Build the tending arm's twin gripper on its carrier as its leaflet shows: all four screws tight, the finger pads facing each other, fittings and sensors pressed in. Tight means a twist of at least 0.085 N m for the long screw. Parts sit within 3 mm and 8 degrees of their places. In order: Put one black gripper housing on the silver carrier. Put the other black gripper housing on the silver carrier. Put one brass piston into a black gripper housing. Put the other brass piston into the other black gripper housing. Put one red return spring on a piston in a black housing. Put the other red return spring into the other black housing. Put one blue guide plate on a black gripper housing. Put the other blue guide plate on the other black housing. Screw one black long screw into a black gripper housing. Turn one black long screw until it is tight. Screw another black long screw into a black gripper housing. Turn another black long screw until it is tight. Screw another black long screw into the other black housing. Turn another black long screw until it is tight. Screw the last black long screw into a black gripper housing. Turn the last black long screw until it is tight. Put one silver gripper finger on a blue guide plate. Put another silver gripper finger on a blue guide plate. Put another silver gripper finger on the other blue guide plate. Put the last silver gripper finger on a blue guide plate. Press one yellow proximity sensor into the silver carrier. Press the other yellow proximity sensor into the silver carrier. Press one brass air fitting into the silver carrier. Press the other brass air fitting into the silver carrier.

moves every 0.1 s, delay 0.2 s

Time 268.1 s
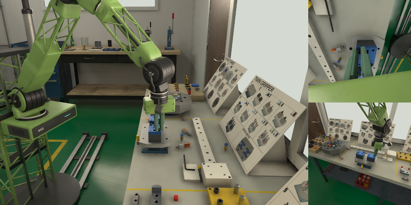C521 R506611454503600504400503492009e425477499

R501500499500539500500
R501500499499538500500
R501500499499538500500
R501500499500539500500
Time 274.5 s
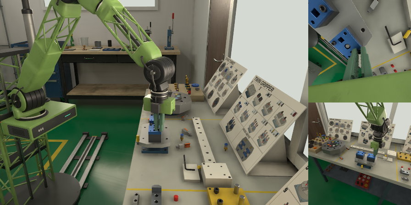C521 R505611456499600499586500449009e426477500

R500500501500539500500
R500500501500539500500
R500500501500539500500
R500500501500539500500
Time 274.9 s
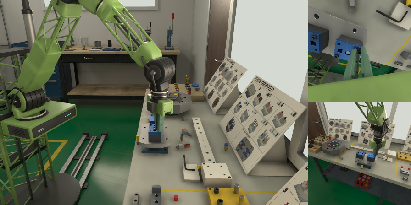C521 R506611456498600500535500406009e426477500

R500500501500540500500
R500500500500541500500
R500500500500541500500
R500500500500541500500
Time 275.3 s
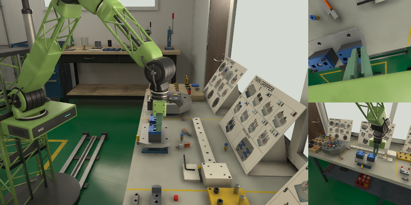C521 R506611455498600501482500402009e426477500

R500500500500541500500
R500500500500541500500
R500500500500541500500
R500500500500541500500
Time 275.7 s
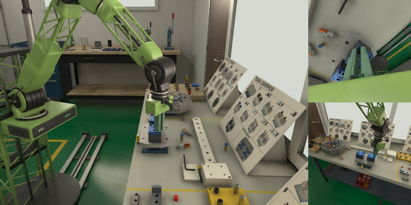C521 R506611454499600501427500431009e426477500

R500500500500541500500
R500500500500541500500
R500500500500541500500
R500500500500541500500
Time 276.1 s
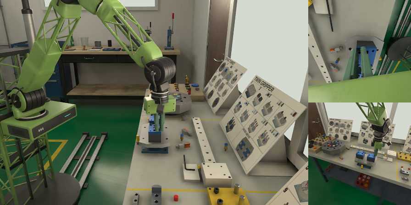C521 R506611453500600502400500495009e426477499

R500500500500541500500
R500499500500541500500
R500499500500540500500
R500499500500540500500
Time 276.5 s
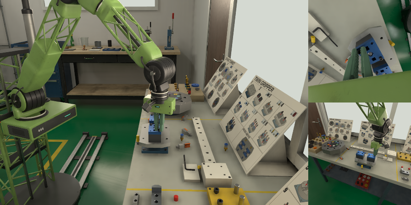C521 R505611453501600501413500548009e426477499

R500499500500540500500
R500499500500539500500
R500499500500539500500
R500499500500539500500
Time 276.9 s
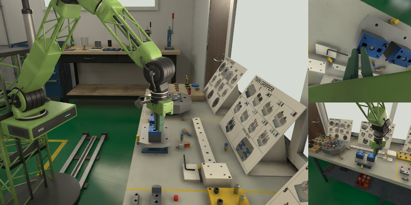C521 R504611454502600500463500593009e426477499

R500499500500539500500
R500499500500536500500
R500499500500523500500
hold
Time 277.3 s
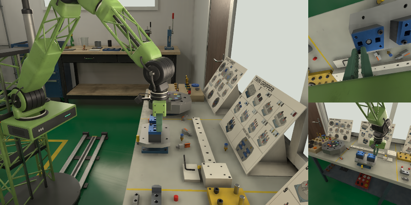C521 R503612454502600499517500599009e425477500

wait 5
R500498500
hold
hold
R499498500500483501514
R499498500500465501507
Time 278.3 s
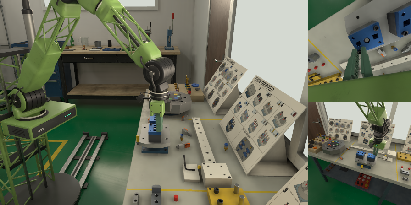C521 R503612454501600499520500598009e425477500

R499499500500459501500
R500500500500459500500
R501500500500459500500
R500500500500459500500
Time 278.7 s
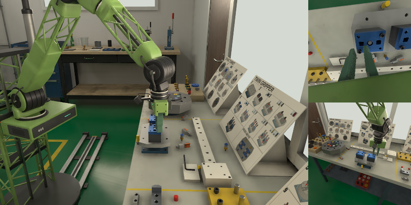C521 R503611454501600500470501595016e426477500

R500501500500460500500
R500500500500460500500
R500500500500459500500
R500500500500459500500
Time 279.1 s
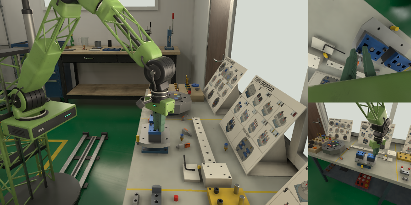C521 R504611453501600500420501560016e426477500

R500500500500459500500
R501500501500459500500
R500500501500459500500
R500500500500460500500
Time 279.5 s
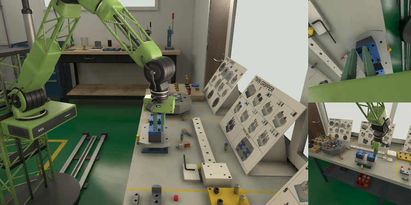C521 R505611453501600500400501501016e426477500

R500500500500460500500
R500500500500461500500
R500500500500461500500
R500500499500461500500
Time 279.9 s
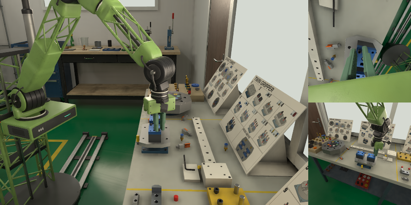C521 R506611454500600501422501437016e426477500

R500500500500461500500
R499499500500461500500
R500500500500461500500
R500500499500462500500
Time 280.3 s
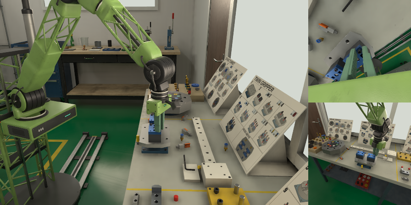C521 R506611455500600501471501404016e425477500

R500500500500462500500
R499500500500461500500
R500500500500461500500
R500500500500461500500
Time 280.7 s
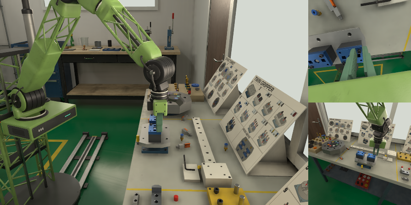C521 R506611456499600501523501403016e425477500

R500500500500461500500
R500500500500460500500
R500500500500459500500
R500500500500459500500
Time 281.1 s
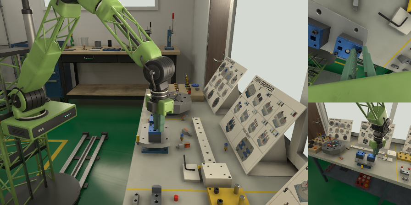C521 R505611456499600500574501433016e425477500

R500501500500459500500
R500501500500459500500
R500500500500460500500
R500499500500460500500
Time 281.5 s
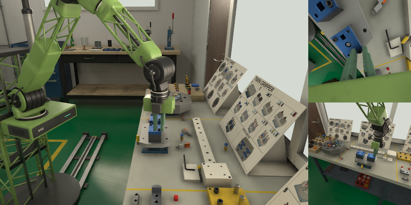C521 R504611456499600500599501489016e426477500

R500499500500459500500
R500500500500459500500
R501500500500467500500
R501500500500483499500
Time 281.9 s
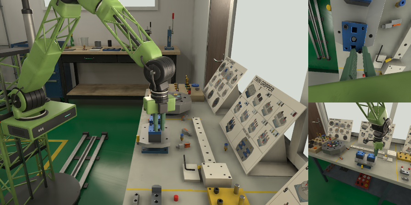C521 R503611456499600499583501556016e426477500

hold
R499500500500500500500
hold
R500501500500508500484
